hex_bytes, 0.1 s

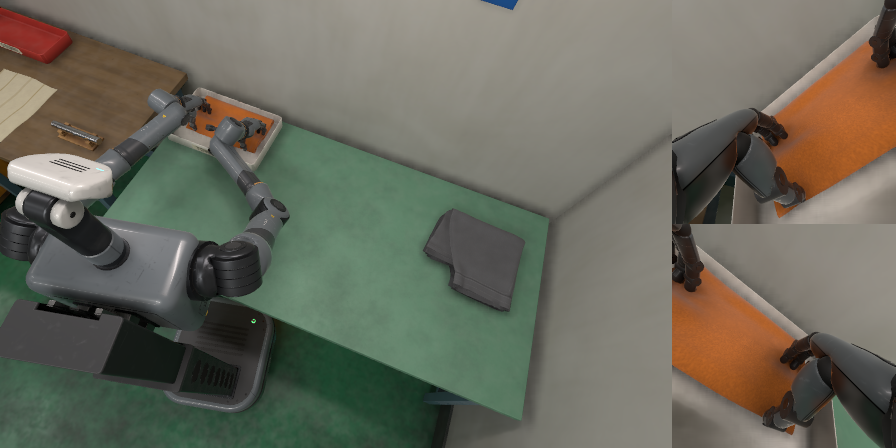R -243 1134 904, 2 100 8, 37 -8 92, 72, tips 16 2 123, 28 91 125, 6 92 124, -17 91 121. L -441 1134 989, 3 100 7, -37 7 -92, 73, tips 17 -2 123, 28 -92 125, 6 -92 124, -17 -91 121. Base. Camera 1162, 7 90 44, 100 -8 0

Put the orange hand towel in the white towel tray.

8057EC80880080080040880080080080080080080080080080080080080280C8068008008003FF800800800800800800800800800800800800800800800
